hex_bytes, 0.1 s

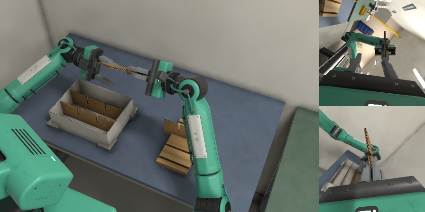R -88 791 837, -88 10 47, 25 -73 63, 5. L -160 863 896, 81 2 -59, 27 -90 34, 56. Base. Camera 2013, 0 75 66, 100 0 0

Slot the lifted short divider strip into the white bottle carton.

800800800800800800FFF80483A82F7898357507DB800800800
